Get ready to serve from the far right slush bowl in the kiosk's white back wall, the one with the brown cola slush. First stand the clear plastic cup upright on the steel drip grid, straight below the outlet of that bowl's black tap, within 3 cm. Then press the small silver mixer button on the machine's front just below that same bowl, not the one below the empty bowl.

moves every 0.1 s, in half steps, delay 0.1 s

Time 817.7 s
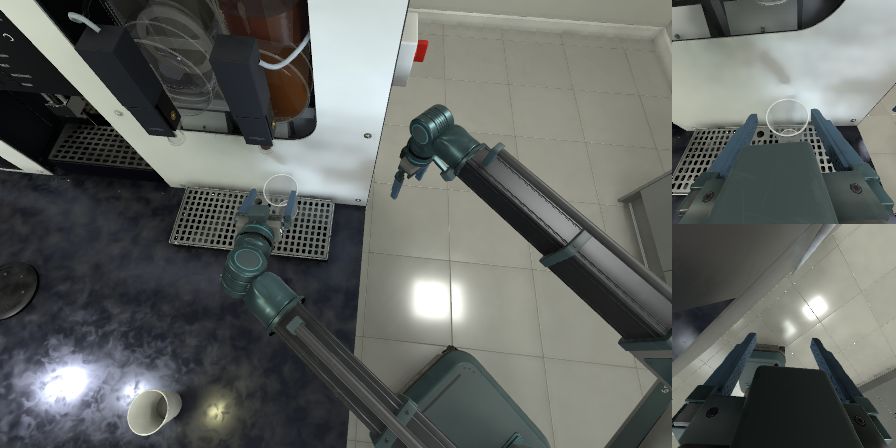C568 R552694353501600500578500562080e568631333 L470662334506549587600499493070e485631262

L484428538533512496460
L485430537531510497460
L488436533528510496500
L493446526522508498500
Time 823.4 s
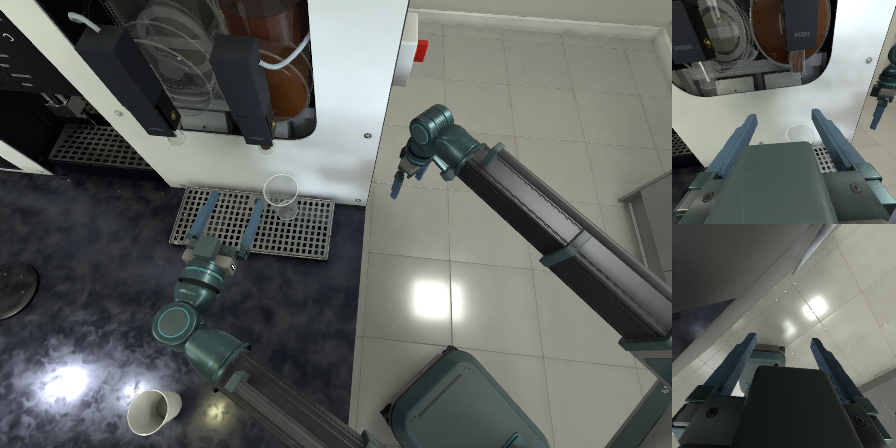C568 R552694353501600500578500562080e568631333 L458641318520515597598500480080e467631244

hold
hold
hold
hold
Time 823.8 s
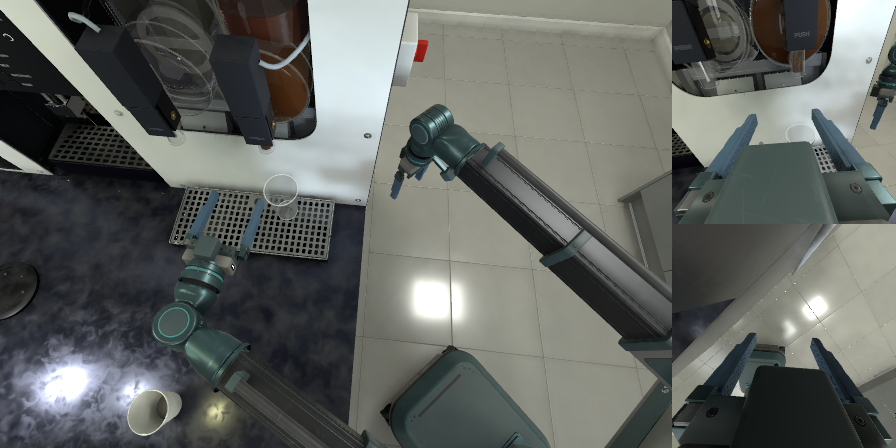C568 R552694353501600500578500562080e568631333 L458641318520515597598500480080e467631244

hold
hold
hold
hold
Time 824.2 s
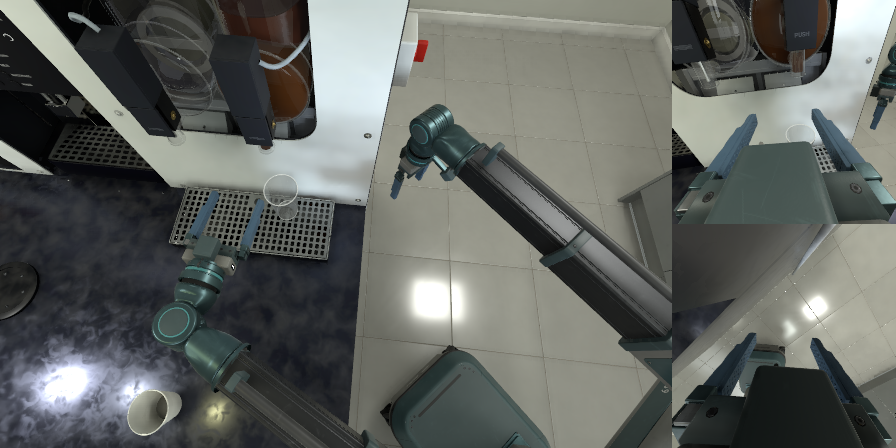C568 R552694353501600500578500562080e568631333 L458641318520515597598500480080e467631244

hold
hold
hold
hold
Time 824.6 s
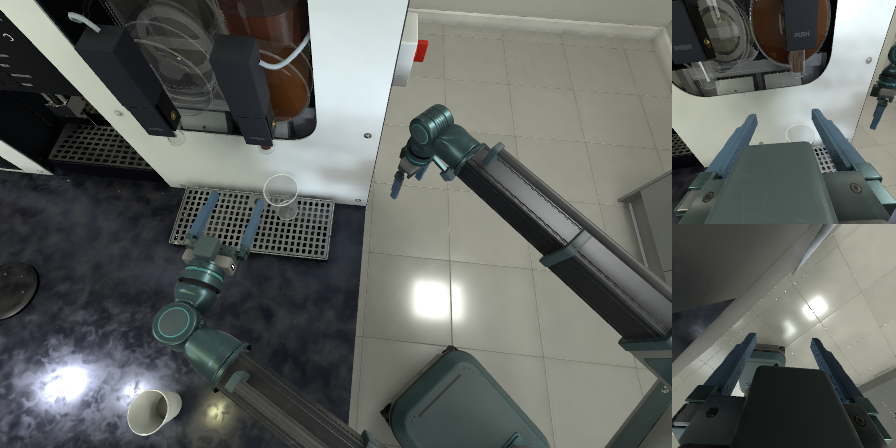C568 R552694353501600500578500562080e568631333 L458641318520515597598500480080e467631244

hold
hold
hold
hold
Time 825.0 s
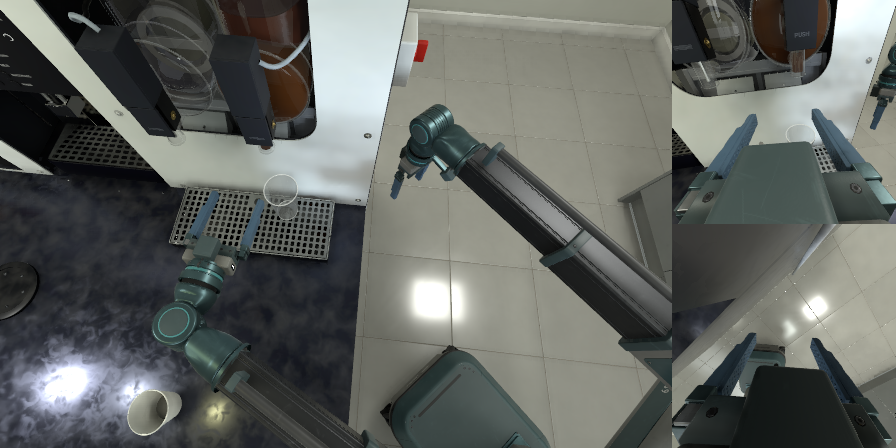C568 R552694353501600500578500562080e568631333 L458641318520515597598500480080e467631244

hold
hold
hold
hold
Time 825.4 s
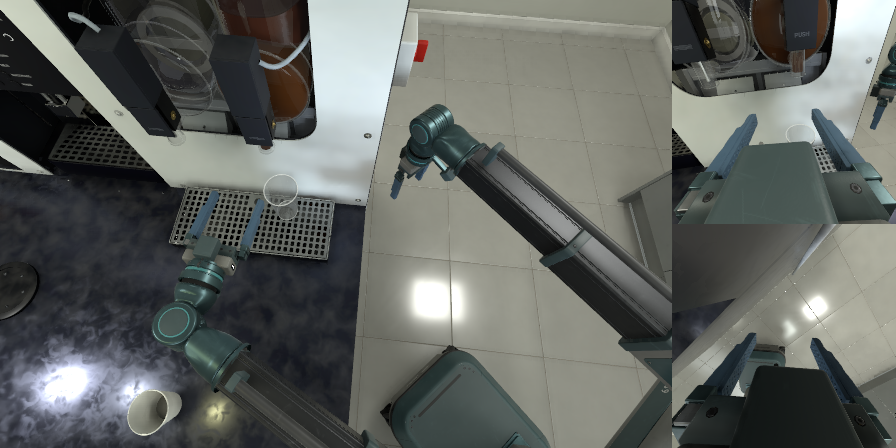C568 R552694353501600500578500562080e568631333 L458641318520515597598500480080e467631244

hold
hold
hold
hold
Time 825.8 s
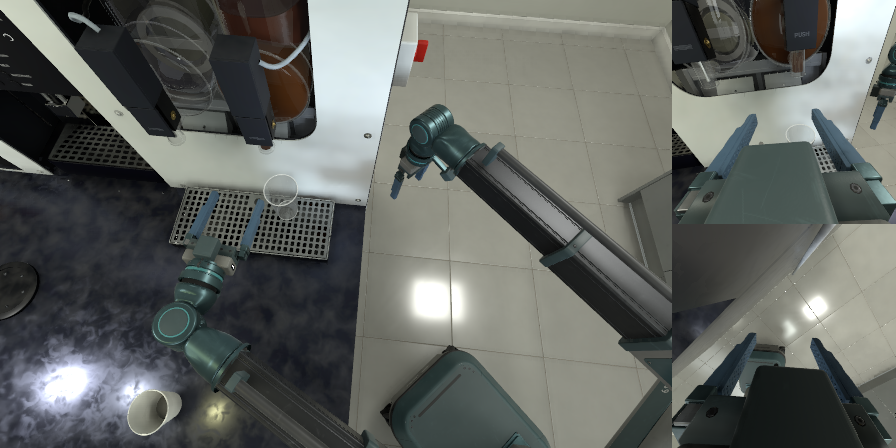C568 R552694353501600500578500562080e568631333 L458641318520515597598500480080e467631244

hold
hold
hold
hold
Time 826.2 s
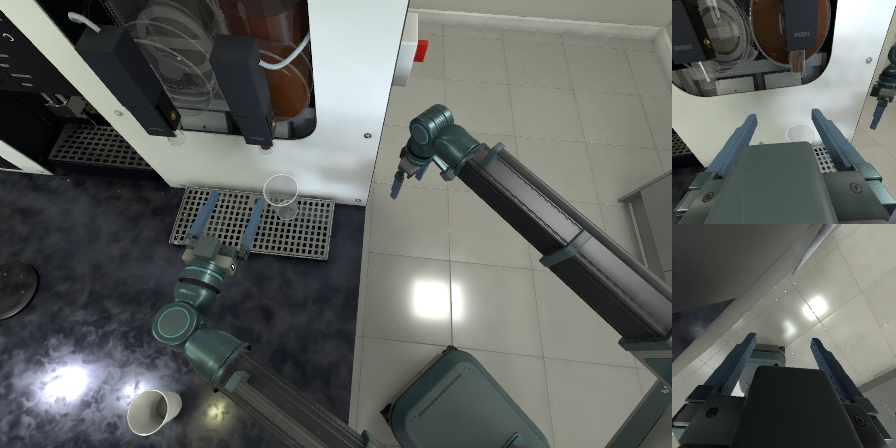C568 R552694353501600500578500562080e568631333 L458641318520515597598500480080e467631244

hold
hold
hold
hold
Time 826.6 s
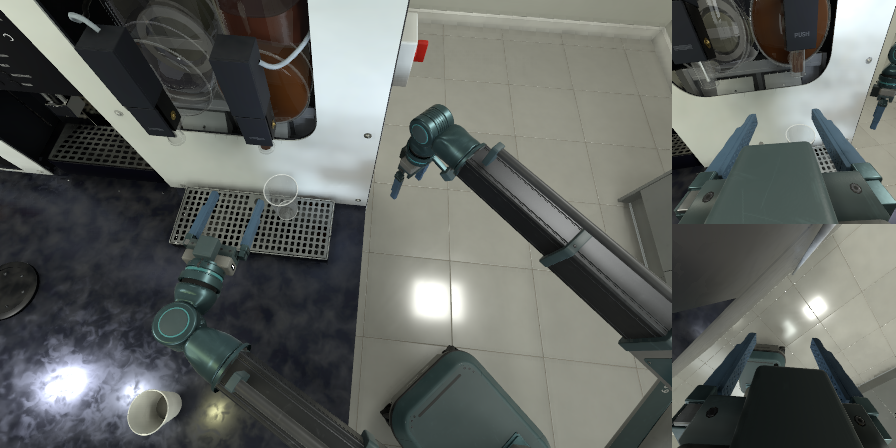C568 R552694353501600500578500562080e568631333 L458641318520515597598500480080e467631244

done
